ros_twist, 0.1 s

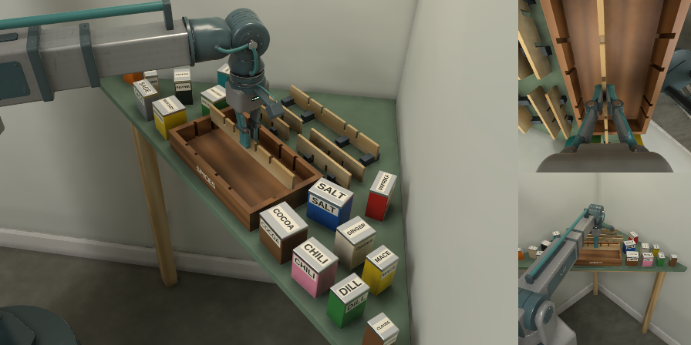R 645 266 76, 1 -1 -100, -72 -70 0, 5. Camera 782 -543 711, -11 74 -66, 99 14 0

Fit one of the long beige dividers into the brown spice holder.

twist: {linear: {x: -0.001, y: 0.000, z: -0.054}, angular: {x: 0.00, y: 0.00, z: 0.00}}
gripper: {position: 0.000}
